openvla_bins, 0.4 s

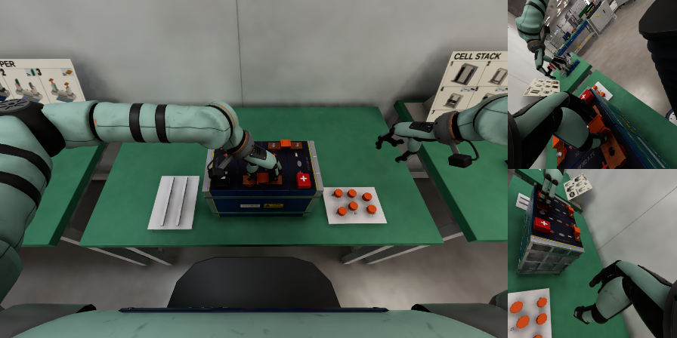R 344 -43 525, 0 54 84, -65 -64 41, 26, tips 13 13 104, 13 66 105, 5 37 62. L 23 22 533, 0 54 84, -100 1 0, 25, tips 13 -21 104, 18 -58 105, 3 -58 105. Base. Head 0 54. Camera 702, 0 -54 -84

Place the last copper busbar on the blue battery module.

128 128 128 128 128 128 84 128 128 128 128 128 128 128 128 128 129 126 135 128 127 126 32 128 128 128 128 128 128 128 128 128 128 128 128 128 128
